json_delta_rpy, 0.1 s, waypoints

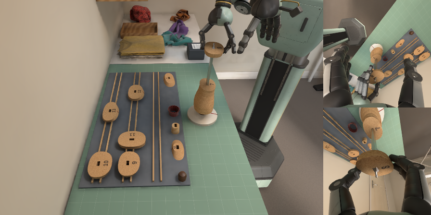R 501 -147 1174, 45 20 -87, -34 94 4, 72, tips 0 -45 145, 23 35 147, 0 44 146, -23 78 145. L 530 13 1257, 0 0 -100, 98 -17 0, 126, tips 0 76 145, 23 -74 147, 0 -74 147, -23 -74 147. Base. Camera 1230 242 1575, -55 -50 -67, -68 74 0

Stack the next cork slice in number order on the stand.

{"right": {"position": {"x": -0.4, "y": -1.3, "z": -40.6}, "rotation": {"roll": -0.1, "pitch": -0.8, "yaw": -0.1}, "grip": 0.46, "thumb": {"thumb_x": 0.0, "thumb_y": 15.9, "thumb_z": -1.6}, "index": {"index_x": 0.0, "index_y": -12.5, "index_z": -2.0}, "middle": {"middle_x": 0.0, "middle_y": -17.5, "middle_z": -1.8}, "ring": {"ring_x": 0.0, "ring_y": -0.4, "ring_z": 0.2}}, "left": {"position": {"x": 0.5, "y": -0.2, "z": -0.2}}, "base": {"forward": 0.9, "left": -0.2, "turn_left": 0.0}}
